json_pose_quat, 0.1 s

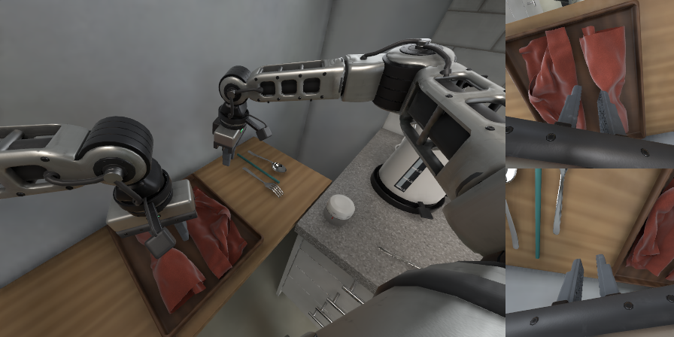R 509 -116 88, 11 15 -98, -78 62 1, 20. L 321 47 98, 0 0 -100, 6 100 0, 25. Base. Head -22 45. Camera 115 -30 442, 66 -27 -71, -38 -93 0
{"right": {"position": [0.509, -0.116, 0.088], "rotation": [0.082, -0.432, 0.897, 0.042], "gripper": 0.020}, "left": {"position": [0.321, 0.047, 0.098], "rotation": [0.002, -0.030, -1.000, -0.002], "gripper": 0.025}, "base": [0.000, 0.000, 0.000], "head": [-0.385, 0.785]}

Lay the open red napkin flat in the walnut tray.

{"right": {"position": [0.505, -0.081, 0.084], "rotation": [0.098, -0.485, 0.867, 0.059]}, "left": {"position": [0.317, 0.011, 0.093], "rotation": [0.003, -0.078, -0.997, 0.002]}, "head": [-0.383, 0.785]}
